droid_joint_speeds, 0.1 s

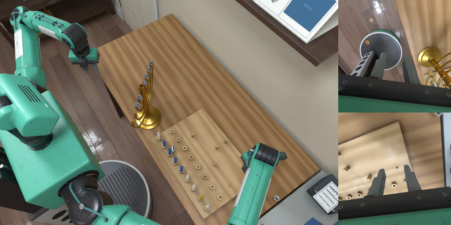R joints 98 62 -100 90 -86 88 -141, 611 -445 148, -1 1 -100, -20 -98 0, 38. L joints 106 72 -76 142 117 -104 129, 326 289 282, 0 0 -100, 83 -56 0, 34. Torso joints 629. Base. Camera 226 -487 1146, 26 40 -88, 81 -58 -3

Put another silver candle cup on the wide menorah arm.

[-0.05, -0.08, -0.24, -0.69, 0.09, -0.23, -0.46, 0.65, -0.03, 0.02, -0.02, 0.02, -0.05, 0.03, -0.01, 0.69, 0.016, 0.000, 0.000, 0.00]
